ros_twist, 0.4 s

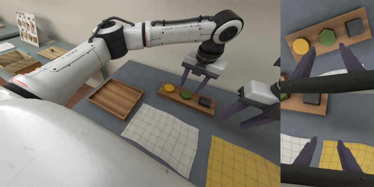R 432 -191 117, 9 -1 -100, -1 -100 0, 55. L 534 -18 114, 16 -3 -99, -20 -98 -1, 63. Base. Camera 138 37 447, 56 31 -76, 48 -88 0

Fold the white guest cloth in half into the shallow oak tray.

right_twist: {linear: {x: 0.000, y: 0.000, z: 0.000}, angular: {x: 0.00, y: 0.00, z: 0.00}}
right_gripper: {position: 0.055}
left_twist: {linear: {x: -0.080, y: 0.048, z: 0.033}, angular: {x: 0.06, y: 0.18, z: -0.46}}
left_gripper: {position: 0.055}
cmd_vel: {linear: {x: 0.000, y: 0.000}, angular: {z: 0.000}}
